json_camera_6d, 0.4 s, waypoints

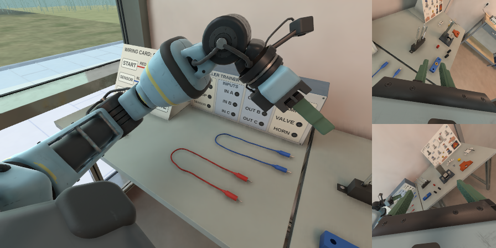R 327 203 -258, 61 -6 79, 53 78 -35, 110. L 226 -4 307, 76 65 7, -24 38 -89, 29. Base. Head 45 36. Camera 423, 0 -81 -59
{"right": {"position": [0.327, 0.203, -0.258], "rotation": [0.591, -0.628, -0.506, 0.528, 0.776, -0.345], "gripper": 0.110}, "left": {"position": [0.226, -0.004, 0.307], "rotation": [0.602, -0.662, -0.446, -0.243, 0.380, -0.892], "gripper": 0.029}, "base": [0.000, 0.000, 0.000], "head": [0.782, 0.634]}

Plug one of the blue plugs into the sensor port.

{"right": {"position": [0.328, 0.203, -0.258], "rotation": [0.591, -0.627, -0.507, 0.527, 0.776, -0.346], "gripper": 0.110}, "left": {"position": [0.243, -0.008, 0.448], "rotation": [0.630, -0.468, -0.620, -0.413, 0.474, -0.778], "gripper": 0.029}, "base": [0.000, 0.000, 0.000], "head": [0.781, 0.634]}
